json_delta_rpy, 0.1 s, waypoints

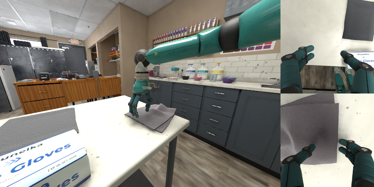R 487 -329 893, 0 2 -100, -9 100 2, 62, tips 0 -40 145, 12 39 147, -12 39 147. L 499 291 1117, 29 0 -96, 1 -100 0, 70, tips 0 44 146, 12 -42 147, -12 -43 147. Head -40 14. Camera 179 -60 1083, 74 -63 -25, -65 -76 0

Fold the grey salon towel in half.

{"right": {"position": {"x": -0.4, "y": 1.3, "z": -11.5}, "rotation": {"roll": 0.0, "pitch": -0.1, "yaw": -0.1}, "grip": 0.50, "thumb": {"thumb_x": 0.0, "thumb_y": -0.9, "thumb_z": 0.0}, "index": {"index_x": 0.0, "index_y": 0.9, "index_z": -0.1}, "middle": {"middle_x": 0.0, "middle_y": -0.4, "middle_z": -0.2}}, "left": {"position": {"x": -0.7, "y": 0.4, "z": 0.6}, "rotation": {"roll": -0.1, "pitch": -0.9, "yaw": 0.0}, "thumb": {"thumb_x": 0.0, "thumb_y": 0.3, "thumb_z": 0.0}, "index": {"index_x": 0.0, "index_y": -0.3, "index_z": 0.0}, "middle": {"middle_x": 0.0, "middle_y": 0.4, "middle_z": 0.0}}, "head": {"pan": 0.1, "tilt": -0.1}}
